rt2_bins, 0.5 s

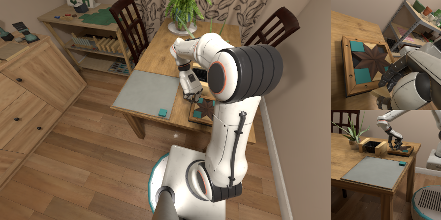R 489 145 85, 2 2 -100, -67 -75 -3, 18, tips 20 46 176, 34 86 178, 9 86 177, -14 61 79, -31 60 72. Base. Camera 7 176 668, 50 14 -85, 27 -96 0

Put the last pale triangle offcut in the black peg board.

0 142 83 128 134 121 55 248 128 128 128 128 128 128 128 128 128 128 128 128 128 128 128 128 128 128
